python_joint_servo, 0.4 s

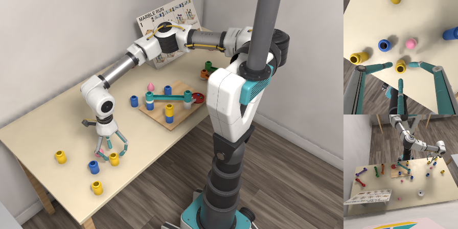R joints 84 -12 -106 71 -92 74 -11, 399 250 828, 0 0 -100, 9 -100 0, 55, tips 0 -34 199, 29 17 200, -30 17 199. Torso joints 384. Base. Camera -320 688 1873, 47 -52 -71, -75 -67 0
arm.servo_j([1.466, -0.206, -1.847, 1.235, -1.611, 1.297, -0.194])
arm.gripper.move(0.055)
arm.move_thumb(0.000, -0.034, 0.199)
arm.move_index(0.029, 0.017, 0.200)
arm.move_middle(-0.030, 0.017, 0.199)
torso.move(0.384)
base.move(0.000, 0.000, 0.000)

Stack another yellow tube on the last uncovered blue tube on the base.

arm.servo_j([1.413, -0.219, -1.883, 1.192, -1.643, 1.256, -0.208])
arm.gripper.move(0.043)
arm.move_thumb(0.000, -0.026, 0.199)
arm.move_index(0.022, 0.013, 0.200)
arm.move_middle(-0.023, 0.013, 0.199)
